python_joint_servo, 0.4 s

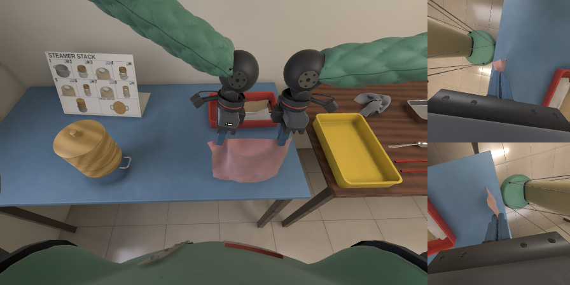R joints 104 57 -113 140 97 -78 -9, 458 -200 295, -20 0 -98, -98 0 20, 2. L joints 112 19 -117 129 108 -70 8, 459 -19 298, -19 18 -97, 98 0 -19, 2. Torso joints 805. Base. Head 0 55. Camera 136 -3 753, 57 0 -82, 0 -100 0
right.servo_j([1.821, 0.987, -1.979, 2.452, 1.699, -1.366, -0.164])
right.gripper.move(0.002)
left.servo_j([1.959, 0.324, -2.049, 2.257, 1.891, -1.217, 0.138])
left.gripper.move(0.002)
torso.move(0.805)
base.move(0.000, 0.000, 0.000)
head.move(0.002, 0.959)

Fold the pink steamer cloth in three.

right.servo_j([1.781, 0.976, -1.999, 2.447, 1.737, -1.356, -0.172])
right.gripper.move(0.000)
left.servo_j([1.910, 0.324, -2.058, 2.253, 1.938, -1.214, 0.105])
left.gripper.move(0.000)
torso.move(0.807)
